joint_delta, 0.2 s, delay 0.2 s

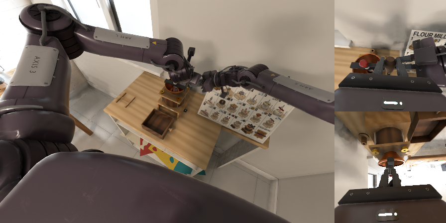R joints 89 26 -106 74 -21 27 74, 624 64 257, 15 81 -57, -98 18 0, 10. L joints 106 34 -112 106 -49 -32 -35, 621 76 296, 72 -13 -68, -18 -98 -1, 32. Torso joints 865. Base. Head 20 56. Camera 125 25 714, 52 19 -83, 34 -94 0

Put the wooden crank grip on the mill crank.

R499500501502502501501500 L490519480531571423470488 B500500500 E500500
